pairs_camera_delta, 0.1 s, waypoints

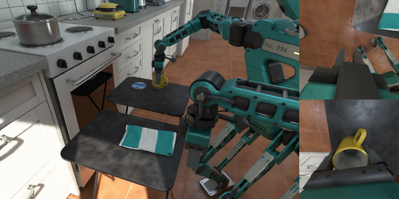R 58 -134 1200, -1 85 53, -12 53 -84, 85. L 115 155 497, -2 85 53, 32 -50 81, 28. Camera 1160, 1 -85 -53

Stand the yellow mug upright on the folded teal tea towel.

R: position x=+0 y=+0 z=+0 rotation rx=+0.1 ry=-0.1 rz=-0.1 grip=-40 | L: position x=+0 y=+0 z=+0
